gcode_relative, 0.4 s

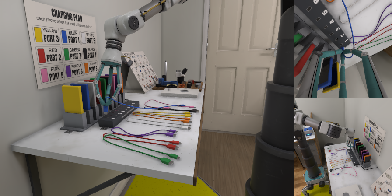R 578 -55 90, 7 31 -95, -41 87 26, 2, tips 0 -9 200, 6 3 200, -6 2 200. Base. Camera 214 562 286, 30 -92 -25, -95 -30 -2

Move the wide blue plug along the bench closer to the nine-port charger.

G91 G1 X0.9 Y-0.3 Z-12.1 A-0.2 B-0.1 C0.0 S0.0
